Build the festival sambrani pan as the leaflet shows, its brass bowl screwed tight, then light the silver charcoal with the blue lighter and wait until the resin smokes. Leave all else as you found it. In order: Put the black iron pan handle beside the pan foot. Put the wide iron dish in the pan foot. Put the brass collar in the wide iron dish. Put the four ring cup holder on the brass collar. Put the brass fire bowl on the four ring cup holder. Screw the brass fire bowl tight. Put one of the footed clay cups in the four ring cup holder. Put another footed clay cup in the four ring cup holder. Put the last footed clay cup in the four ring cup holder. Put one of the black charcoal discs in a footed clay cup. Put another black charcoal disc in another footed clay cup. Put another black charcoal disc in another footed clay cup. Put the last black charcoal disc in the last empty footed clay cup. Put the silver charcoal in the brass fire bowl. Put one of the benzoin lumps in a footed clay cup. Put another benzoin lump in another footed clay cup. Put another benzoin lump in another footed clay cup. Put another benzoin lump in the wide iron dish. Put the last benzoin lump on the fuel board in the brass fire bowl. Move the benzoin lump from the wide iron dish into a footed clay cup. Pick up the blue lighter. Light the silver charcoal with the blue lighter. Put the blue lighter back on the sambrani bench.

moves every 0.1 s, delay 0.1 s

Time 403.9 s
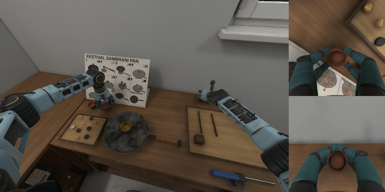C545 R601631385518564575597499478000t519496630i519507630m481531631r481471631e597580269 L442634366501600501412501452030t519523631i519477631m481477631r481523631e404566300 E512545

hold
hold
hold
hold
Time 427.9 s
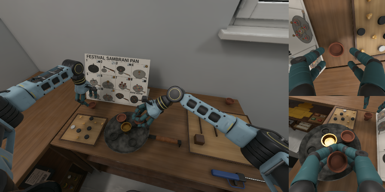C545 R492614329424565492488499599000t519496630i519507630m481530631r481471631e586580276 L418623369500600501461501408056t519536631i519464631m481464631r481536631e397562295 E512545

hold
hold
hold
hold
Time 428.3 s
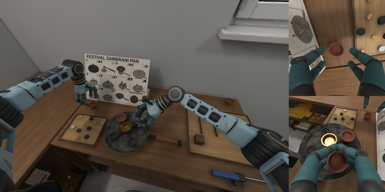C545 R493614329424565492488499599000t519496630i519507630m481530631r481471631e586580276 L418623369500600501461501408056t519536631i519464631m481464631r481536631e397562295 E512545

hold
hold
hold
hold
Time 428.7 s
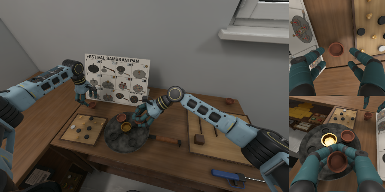C545 R493614329424565492488499599000t519496630i519507630m481530631r481471631e586580276 L418623369500600501461501408056t519536631i519464631m481464631r481536631e397562295 E512545

hold
hold
hold
hold
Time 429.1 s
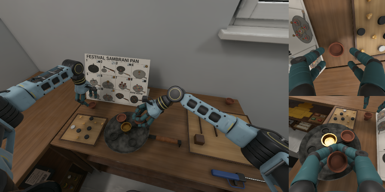C545 R493614329424565492488499599000t519496630i519507630m481530631r481471631e586580276 L418623369500600501461501408056t519536631i519464631m481464631r481536631e397562295 E512545

hold
hold
hold
hold
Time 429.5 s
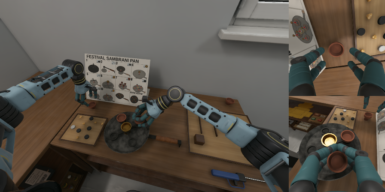C545 R493614329424565492488499599000t519496630i519507630m481530631r481471631e586580276 L418623369500600501461501408056t519536631i519464631m481464631r481536631e397562295 E512545

hold
hold
hold
hold
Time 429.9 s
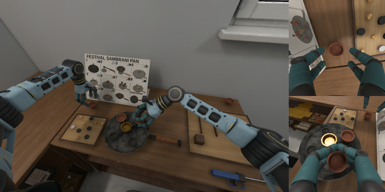C545 R493614329424565492488499599000t519496630i519507630m481530631r481471631e586580276 L418623369500600501461501408056t519536631i519464631m481464631r481536631e397562295 E512545

hold
hold
hold
hold
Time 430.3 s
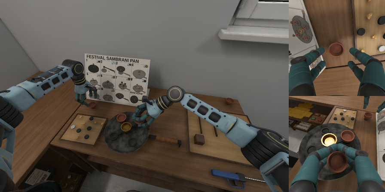C545 R493614329424565492488499599000t519496630i519507630m481530631r481471631e586580276 L418623369500600501461501408056t519536631i519464631m481464631r481536631e397562295 E512545

hold
hold
hold
hold
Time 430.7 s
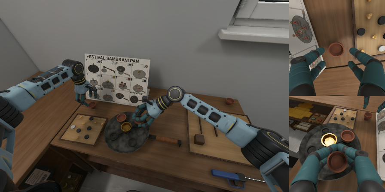C545 R493614329424565492488499599000t519496630i519507630m481530631r481471631e586580276 L418623369500600501461501408056t519536631i519464631m481464631r481536631e397562295 E512545

hold
hold
hold
hold
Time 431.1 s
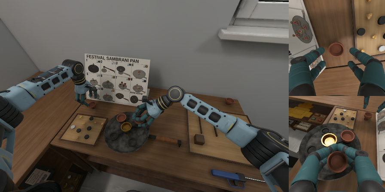C545 R493614329424565492488499599000t519496630i519507630m481530631r481471631e586580276 L418623369500600501461501408056t519536631i519464631m481464631r481536631e397562295 E512545

hold
hold
hold
hold
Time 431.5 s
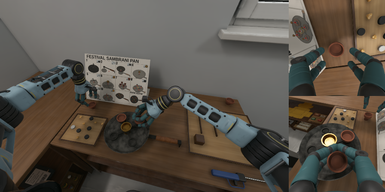C545 R493614329424565492488499599000t519496630i519507630m481530631r481471631e586580276 L418623369500600501461501408056t519536631i519464631m481464631r481536631e397562295 E512545

hold
hold
hold
hold
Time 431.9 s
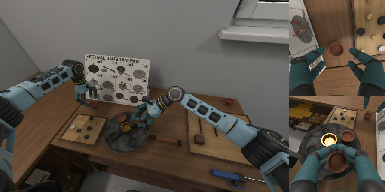C545 R493614329424565492488499599000t519496630i519507630m481530631r481471631e586580276 L418623369500600501461501408056t519536631i519464631m481464631r481536631e397562295 E512545

hold
hold
hold
hold
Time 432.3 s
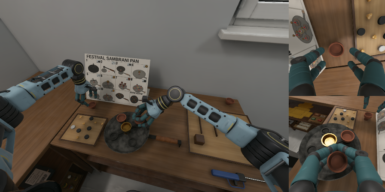C545 R493614329424565492488499599000t519496630i519507630m481530631r481471631e586580276 L418623369500600501461501408056t519536631i519464631m481464631r481536631e397562295 E512545

hold
hold
hold
hold
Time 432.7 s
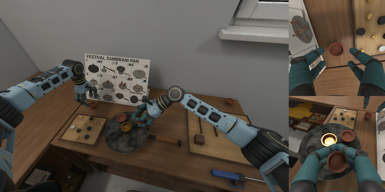C545 R493614329424565492488499599000t519496630i519507630m481530631r481471631e586580276 L418623369500600501461501408056t519536631i519464631m481464631r481536631e397562295 E512545

hold
hold
hold
hold
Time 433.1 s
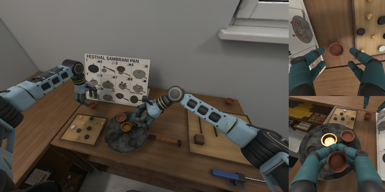C545 R493614329424565492488499599000t519496630i519507630m481530631r481471631e586580276 L418623369500600501461501408056t519536631i519464631m481464631r481536631e397562295 E512545

hold
hold
hold
hold
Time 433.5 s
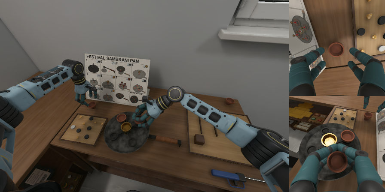C545 R493614329424565492488499599000t519496630i519507630m481530631r481471631e586580276 L418623369500600501461501408056t519536631i519464631m481464631r481536631e397562295 E512545

hold
hold
hold
hold
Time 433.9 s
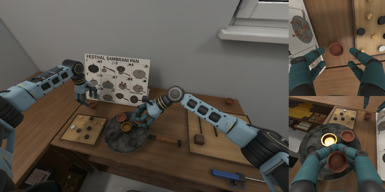C545 R493614329424565492488499599000t519496630i519507630m481530631r481471631e586580276 L418623369500600501461501408056t519536631i519464631m481464631r481536631e397562295 E512545

hold
hold
hold
hold
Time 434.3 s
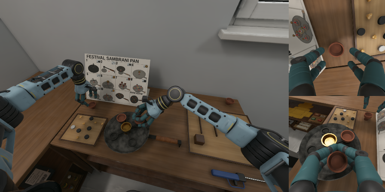C545 R493614329424565492488499599000t519496630i519507630m481530631r481471631e586580276 L418623369500600501461501408056t519536631i519464631m481464631r481536631e397562295 E512545

hold
hold
hold
hold
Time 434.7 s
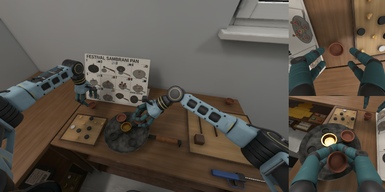C545 R493614329424565492488499599000t519496630i519507630m481530631r481471631e586580276 L418623369500600501461501408056t519536631i519464631m481464631r481536631e397562295 E512545

hold
hold
hold
hold
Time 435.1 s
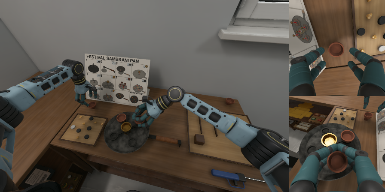C545 R493614329424565492488499599000t519496630i519507630m481530631r481471631e586580276 L418623369500600501461501408056t519536631i519464631m481464631r481536631e397562295 E512545

hold
hold
hold
hold
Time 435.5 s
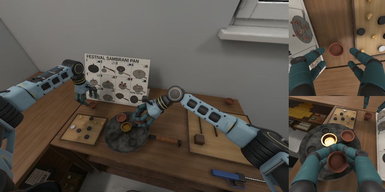C545 R493614329424565492488499599000t519496630i519507630m481530631r481471631e586580276 L418623369500600501461501408056t519536631i519464631m481464631r481536631e397562295 E512545

hold
hold
hold
hold
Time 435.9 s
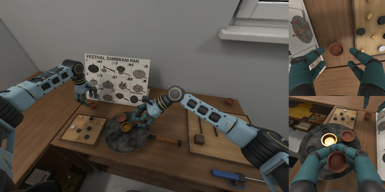C545 R493614329424565492488499599000t519496630i519507630m481530631r481471631e586580276 L418623369500600501461501408056t519536631i519464631m481464631r481536631e397562295 E512545

hold
hold
hold
hold
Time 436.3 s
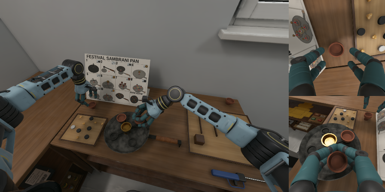C545 R493614329424565492488499599000t519496630i519507630m481530631r481471631e586580276 L418623369500600501461501408056t519536631i519464631m481464631r481536631e397562295 E512545

hold
hold
hold
hold
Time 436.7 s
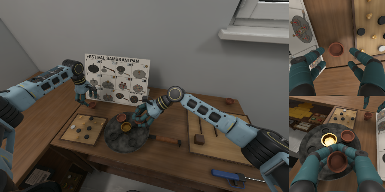C545 R493614329424565492488499599000t519496630i519507630m481530631r481471631e586580276 L418623369500600501461501408056t519536631i519464631m481464631r481536631e397562295 E512545

hold
hold
hold
hold
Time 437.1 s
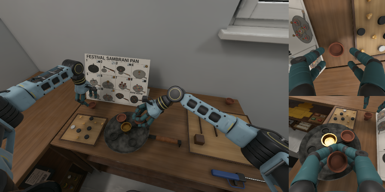C545 R493614329424565492488499599000t519496630i519507630m481530631r481471631e586580276 L418623369500600501461501408056t519536631i519464631m481464631r481536631e397562295 E512545

hold
hold
hold
hold
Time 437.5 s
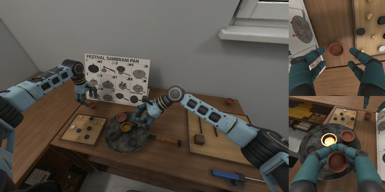C545 R493614329424565492488499599000t519496630i519507630m481530631r481471631e586580276 L418623369500600501461501408056t519536631i519464631m481464631r481536631e397562295 E512545

hold
R500500498
hold
R499501497
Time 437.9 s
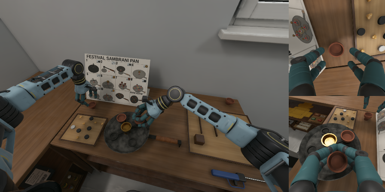C545 R492614329424565492488499599000t519496630i519507630m481530631r481471631e586580276 L418623369500600501461501408056t519536631i519464631m481464631r481536631e397562295 E512545

R498502497
R498504497
R499505498
R500505498
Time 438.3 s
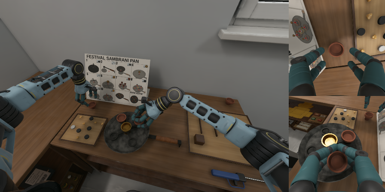C545 R492615328424565492488499599000t519496630i519507630m481530631r481471631e586580276 L418623369500600501461501408056t519536631i519464631m481464631r481536631e397562295 E512545

R500505498
R501506498
R501506498
R501506499
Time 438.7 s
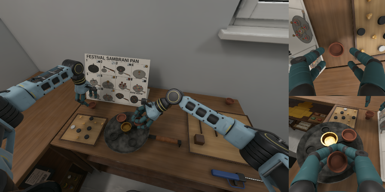C545 R492617328424565492488499599000t519496630i519507630m481530631r481471631e585581276 L418623369500600501461501408056t519536631i519464631m481464631r481536631e397562295 E512545

R501506499
R500506499
R501506499
R501505499
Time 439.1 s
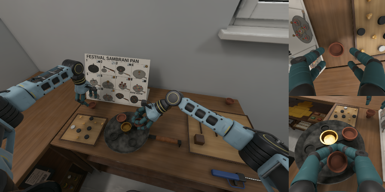C545 R492619328424565492488499599000t519496630i519507630m481530631r481471631e585582275 L418623369500600501461501408056t519536631i519464631m481464631r481536631e397562295 E512545

R501504499
R501499499
Rr500516496
hold
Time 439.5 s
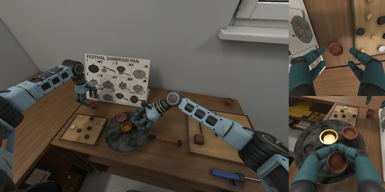C545 R487623328424565491487499599000t519496630i519507630m481530631r481471631e581586276 L413626368500600501462501408056t519536631i519464631m481464631r481536631e393565294 E512545

hold
hold
hold
hold
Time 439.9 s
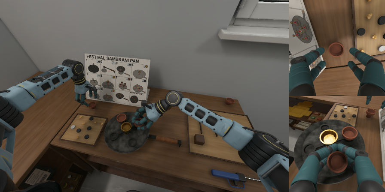C545 R492620328424565492488499599000t519496630i519507630m481530631r481471631e585582275 L418623369500600501461501408056t519536631i519464631m481464631r481536631e397562295 E512545

hold
hold
hold
hold
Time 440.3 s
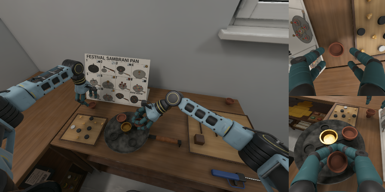C545 R492620328424565492488499599000t519496630i519507630m481530631r481471631e585582275 L418623369500600501461501408056t519536631i519464631m481464631r481536631e397562295 E512545

hold
hold
hold
hold
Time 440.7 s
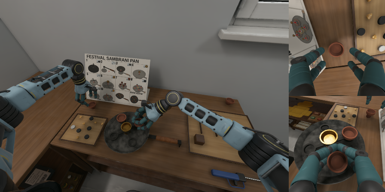C545 R492620328424565492488499599000t519496630i519507630m481530631r481471631e585582275 L418623369500600501461501408056t519536631i519464631m481464631r481536631e397562295 E512545

hold
hold
hold
hold
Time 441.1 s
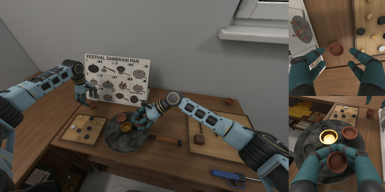C545 R492620328424565492488499599000t519496630i519507630m481530631r481471631e585582275 L418623369500600501461501408056t519536631i519464631m481464631r481536631e397562295 E512545

hold
hold
hold
hold
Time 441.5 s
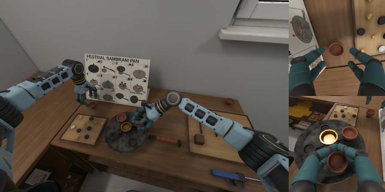C545 R492620328424565492488499599000t519496630i519507630m481530631r481471631e585582275 L418623369500600501461501408056t519536631i519464631m481464631r481536631e397562295 E512545

hold
hold
hold
hold
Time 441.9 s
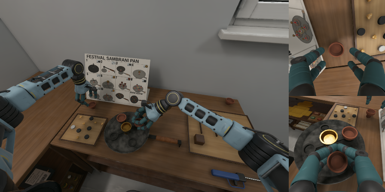C545 R492620328424565492488499599000t519496630i519507630m481530631r481471631e585582275 L418623369500600501461501408056t519536631i519464631m481464631r481536631e397562295 E512545

hold
hold
hold
hold
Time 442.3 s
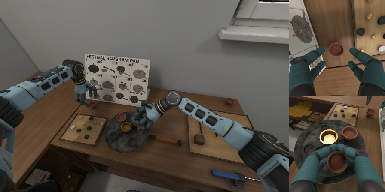C545 R492620328424565492488499599000t519496630i519507630m481530631r481471631e585582275 L418623369500600501461501408056t519536631i519464631m481464631r481536631e397562295 E512545

hold
hold
hold
hold
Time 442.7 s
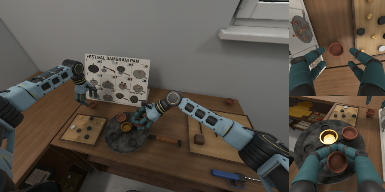C545 R492620328424565492488499599000t519496630i519507630m481530631r481471631e585582275 L418623369500600501461501408056t519536631i519464631m481464631r481536631e397562295 E512545

hold
Rt500503498i500492496m500488498r500512497
Rt500484502i500511501m500498500r500501500
Rt500472502i500529501m500508501r500490500
